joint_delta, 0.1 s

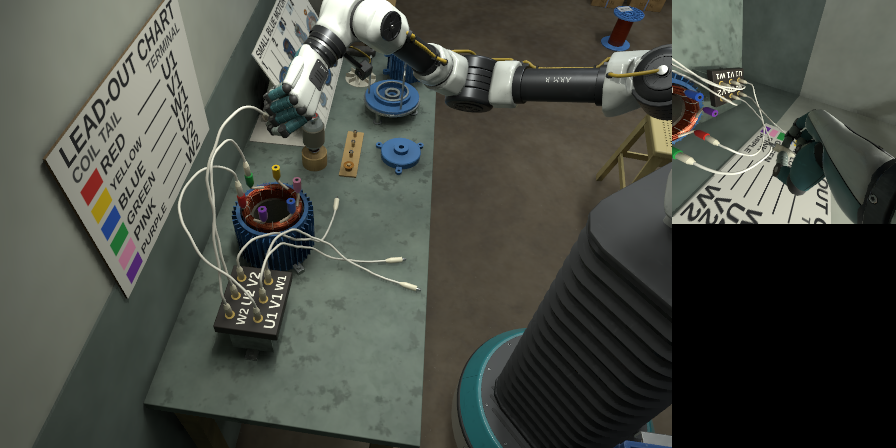R joints 43 57 93 74 -71 -87, 594 -503 365, 79 -34 -51, 35 93 -9, 0, tips 19 35 106, 19 56 108, 7 45 63, -10 43 56, -22 42 51. Torso joints 337. Base. Camera 834 143 911, -33 -55 -77, -86 51 0

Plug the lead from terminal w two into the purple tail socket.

R480474485477584466500t501513494i502487492m500500500r500500500l500500500 B500500500
